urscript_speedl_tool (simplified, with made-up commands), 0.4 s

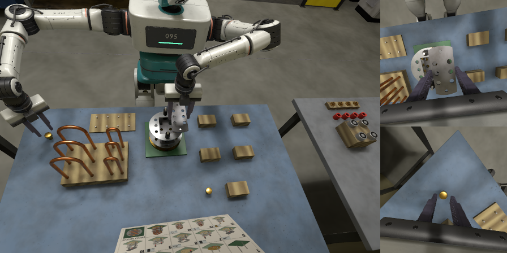R -500 803 437, -1 100 0, 67 0 74, 37. L 54 677 481, 0 100 0, 99 0 14, 64. Base. Camera 872, 12 84 53, 99 -15 0

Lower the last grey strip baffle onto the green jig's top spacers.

right: speedl(in_tool([0.000, 0.000, 0.000, 0.00, 0.00, 0.00]), a=5)
right: rq_move(181)
left: speedl(in_tool([-0.001, -0.060, 0.005, 0.00, 0.00, 0.00]), a=5)
left: rq_move(150)
set_base([0.000, 0.000, 0.000])
